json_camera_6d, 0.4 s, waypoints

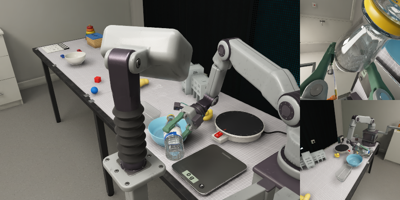R 77 128 981, -71 62 -34, 40 75 53, 61. Camera 1442, -5 -88 -47
{"arm": {"position": [0.077, 0.128, 0.981], "rotation": [-0.579, -0.240, 0.779, 0.399, 0.750, 0.528], "gripper": 0.061}}

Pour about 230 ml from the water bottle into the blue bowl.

{"arm": {"position": [0.077, 0.128, 0.981], "rotation": [-0.579, -0.239, 0.780, 0.399, 0.751, 0.527], "gripper": 0.055}}
